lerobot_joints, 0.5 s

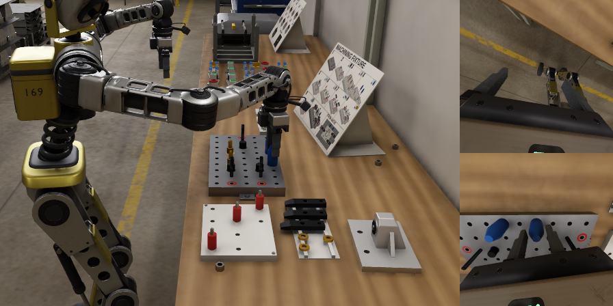R joints 81 28 -77 66 79 -94 36, 562 -188 76, 0 0 -100, 0 -100 0, 38. L joints 89 80 -70 126 101 -105 48, 322 321 182, 0 0 -100, 0 -100 0, 110. Torso joints 431. Base. Camera 100 -1516 690, 22 88 -41, 97 -24 2
{"right_j1.pos": 81.0, "right_j2.pos": 27.7, "right_j3.pos": -77.4, "right_j4.pos": 65.7, "right_j5.pos": 79.2, "right_j6.pos": -94.2, "right_j7.pos": 36.4, "right_grip.pos": 34, "left_j1.pos": 88.9, "left_j2.pos": 79.9, "left_j3.pos": -70.0, "left_j4.pos": 126.0, "left_j5.pos": 101.2, "left_j6.pos": -105.4, "left_j7.pos": 47.6, "left_grip.pos": 100, "t1.pos": 431.3, "forward.pos": 0.0, "left.pos": 0.0, "turn_left.pos": 0.0}

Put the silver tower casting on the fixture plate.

{"right_j1.pos": 84.6, "right_j2.pos": 35.6, "right_j3.pos": -76.0, "right_j4.pos": 66.8, "right_j5.pos": 81.5, "right_j6.pos": -98.0, "right_j7.pos": 29.9, "right_grip.pos": 53, "left_j1.pos": 88.6, "left_j2.pos": 80.0, "left_j3.pos": -70.1, "left_j4.pos": 126.1, "left_j5.pos": 100.9, "left_j6.pos": -105.0, "left_j7.pos": 47.5, "left_grip.pos": 100, "t1.pos": 433.5, "forward.pos": 0.0, "left.pos": 0.0, "turn_left.pos": 0.0}
